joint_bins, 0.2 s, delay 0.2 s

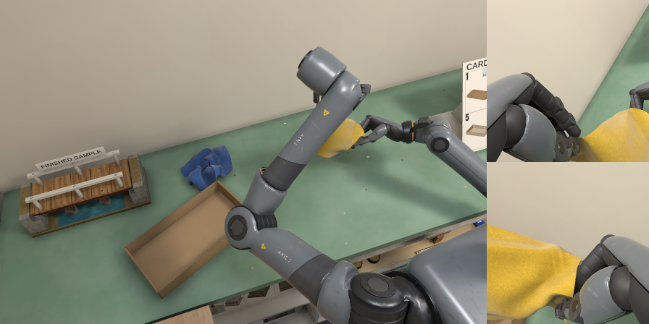R joints 9 35 -12 125 70 -45 52, 547 -63 181, -4 95 -31, 100 6 5, 0, tips 15 39 124, 24 48 124, 6 48 125, -13 47 121. L joints 66 39 -21 115 65 -100 32, 548 39 374, 7 -7 -100, -80 60 -10, 0, tips 16 -40 122, 24 -55 125, 6 -54 124, -13 -48 121. Torso joints 650. Camera -50 464 1027, 60 -19 -77, -38 -92 -7

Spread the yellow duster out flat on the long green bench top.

137 140 136 124 143 113 119 0 128 128 128 128 128 128 128 128 128 128 128 128 129 142 116 142 128 131 156 0 128 128 128 128 128 128 128 128 128 128 128 128 128
